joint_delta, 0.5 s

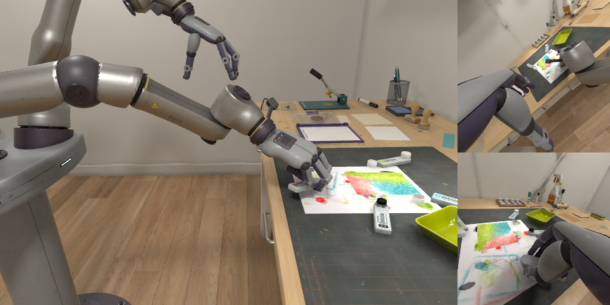R joints -19 83 49 -91 38 129, 817 16 794, 39 25 -89, 76 -63 16, 21, tips 17 31 136, 24 69 138, 5 68 138, -11 28 71. L joints -16 17 115 -63 29 62, 544 189 1002, 0 0 -100, -100 0 0, 106, tips 17 12 136, 28 -115 137, 6 -116 138, -18 -116 134. Camera 752 -622 1130, -18 90 -39, 98 18 -3

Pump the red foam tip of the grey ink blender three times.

R504512495485498514485t504538484i498479492m500481490r500500500
